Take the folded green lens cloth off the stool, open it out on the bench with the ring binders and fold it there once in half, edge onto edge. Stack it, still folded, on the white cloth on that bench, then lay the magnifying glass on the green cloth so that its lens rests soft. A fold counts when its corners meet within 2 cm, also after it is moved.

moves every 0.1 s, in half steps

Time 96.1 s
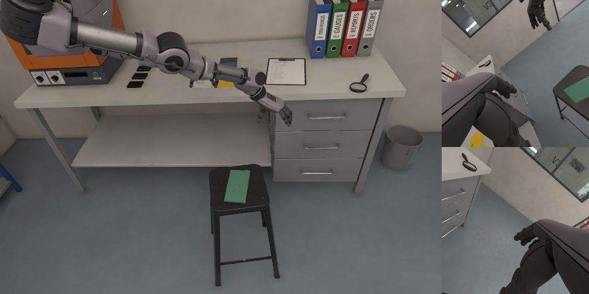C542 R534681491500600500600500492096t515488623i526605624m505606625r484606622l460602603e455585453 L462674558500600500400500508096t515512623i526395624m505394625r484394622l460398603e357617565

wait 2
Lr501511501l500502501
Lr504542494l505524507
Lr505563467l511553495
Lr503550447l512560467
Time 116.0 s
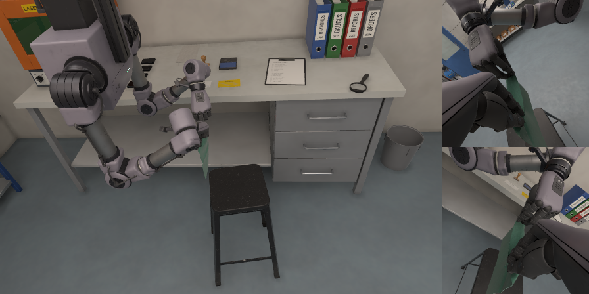C542 R457684466500600500522500597000t513540625i521551626m505550626r488543556l472540551e392682432 L459683499500600500488500599000t514461626i521449626m505451625r488457555l472460551e398682540

R500458500e499456498 L500458500e500456500
R500456500e501456498 L500456500e501456498
R500456500e499456498 L500456500e501456498
R500458500e498458499 L500460500e498458499
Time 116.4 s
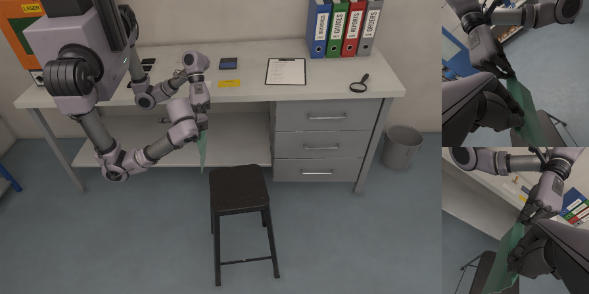C542 R457675466500600500522500597000t513540625i521551626m505550626r488543556l472540551e392673432 L459674499500600500488500599000t514461626i521449626m505451625r488457555l472460551e398673540

R500458500e499458498 L499460502e498458499
R500460500e499458498 L499460502e500458500
R500458500e499456498 L502458501e500456500
R500462500e496456499 L500460500e496456499
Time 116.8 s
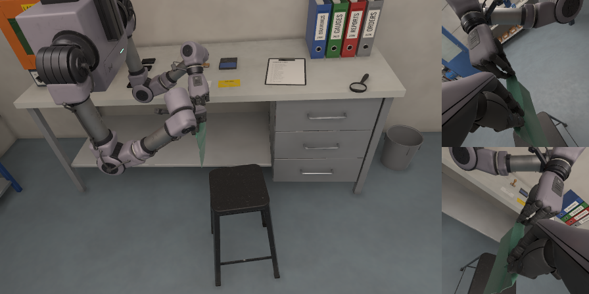C542 R457666466500600500522500598000t513540625i521551626m505550626r488543556l472540551e392664432 L459666499500600500488500599000t514461626i521449626m505451625r488457555l472460551e398664540

R500470500e490458497 L498470499e492458500
R500482500e492472498 L500482500e492472500
L500494500
hold
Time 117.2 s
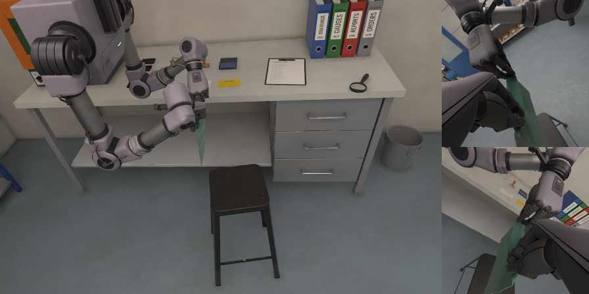C542 R457663466500600500522500597000t513540625i521551626m505550626r488543556l472540551e391658432 L459663499500600500488500599000t514461626i521449626m505451625r488457555l472460551e397658540

R500500500
hold
hold
hold
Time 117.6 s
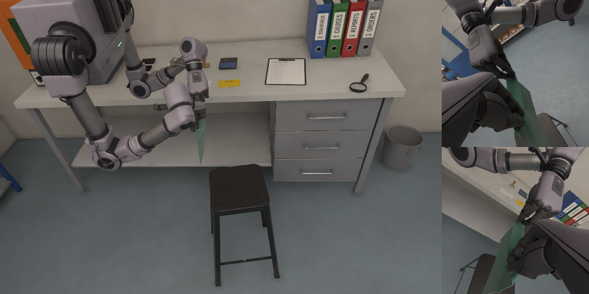C542 R457663466500600500522500597000t513540625i521551626m505550626r488543556l472540551e391658432 L459663499500600499488500599000t514461626i521449626m505451625r488457555l472460551e397658540

B501501503
B503502509
B505504517
B507507524
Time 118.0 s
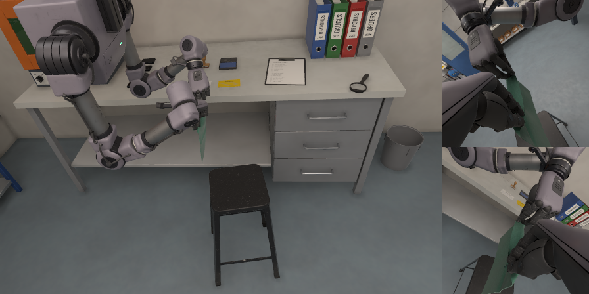C542 R459663470500600500519500598000t513540625i521551626m505550626r488543556l472540551e393658433 L460662502500600499485501599000t514461626i521449626m505451625r488457555l472460551e396658541

B509509530
B511511537
B513512544
B515514551
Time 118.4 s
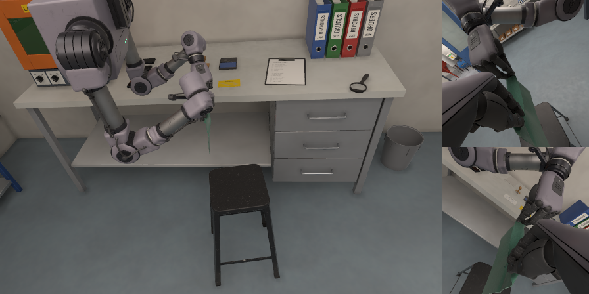C542 R466663483500600500508500600000t513540625i521551626m505550626r488543556l472540551e404658439 L463662516500600499473501596000t514461626i521449626m505451625r488457555l472460551e395658547

B517515556
L500500500502500501500 B518518562
B520519567
B521521572
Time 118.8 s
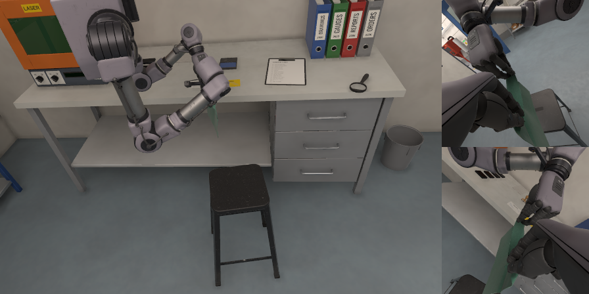C542 R473663506500600499489500599000t513540625i521551626m505550626r488543556l472540551e419658451 L464663538500600500456500590000t514461626i521449626m505451625r488457555l472460551e392658555

B522522576
B523523579
Li498520491 B523523581
B523524583
